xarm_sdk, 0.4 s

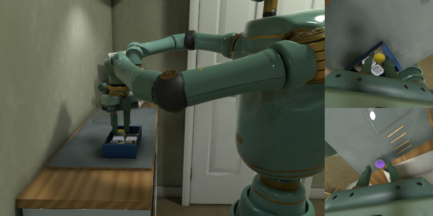R 540 -402 69, 0 0 -100, 93 -37 0, 45. L 551 -1 48, 0 0 -100, -79 -61 0, 32. Base. Camera 424 818 349, -1 -96 -26, -100 1 1
right.set_servo_cartesian([539.8, -401.5, 69.1, 179.9, 0.0, 68.4])
right.set_gripper_position(349)
left.set_servo_cartesian([550.8, -1.2, 48.5, -179.9, 0.1, -52.2])
left.set_gripper_position(247)
base.move(0.0, 0.0, 0.0)

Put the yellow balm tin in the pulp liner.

right.set_servo_cartesian([539.9, -401.6, 69.0, 179.9, 0.0, 68.4])
left.set_servo_cartesian([550.8, -1.1, 42.5, -179.9, 0.1, -52.2])
left.set_gripper_position(225)
base.move(-0.1, -0.1, 0.0)
